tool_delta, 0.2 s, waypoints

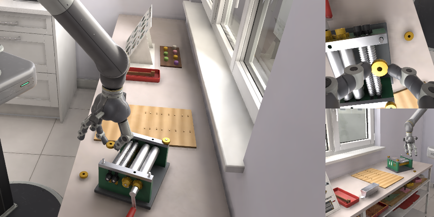R -96 671 821, 0 100 0, -88 -1 48, 25, tips 0 -25 176, 30 95 176, 0 23 178, -30 95 176. Base. Camera 858, 6 54 84, 99 -10 0

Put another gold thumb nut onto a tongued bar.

R502457497500500504485t500505498i500504498m500493498r500504499
